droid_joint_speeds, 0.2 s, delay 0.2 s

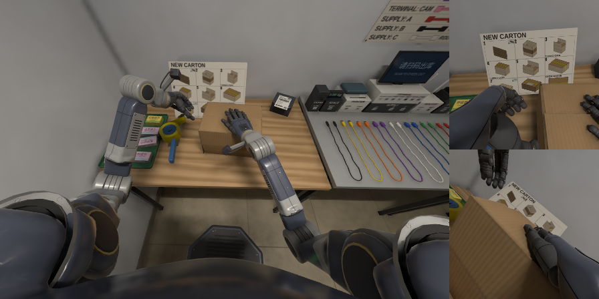R joints 8 15 -34 100 0 -50 10, 548 -9 908, 40 16 -90, 84 33 43, 29, tips 55 104 74, 27 143 97, 4 153 102, -17 144 96, -40 123 85. L joints 38 48 -43 95 41 -87 49, 572 174 1002, 3 -52 -85, -95 -28 13, 58, tips 15 -11 124, 21 -84 125, 4 -85 125, -12 -84 122, -27 -86 109. Torso joints 586. Base. Head 3 56. Camera 103 6 1435, 56 3 -83, 6 -100 0

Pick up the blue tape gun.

[0.00, 0.00, 0.00, 0.00, 0.00, 0.00, 0.00, 0.71, 0.000, 0.000, 0.000, 0.000, 0.000, 0.000, 0.000, 0.000, 0.000, 0.000, 0.000, 0.000, 0.000, 0.000, 0.000, 0.12, -0.71, -0.18, 0.25, -1.24, 0.37, 0.69, 0.40, 0.000, 0.000, 0.000, 0.000, 0.000, 0.000, 0.000, 0.000, 0.000, 0.000, 0.000, 0.000, 0.000, 0.000, 0.000, 0.001, 0.000, 0.000, 0.00, 0.00, 0.00]
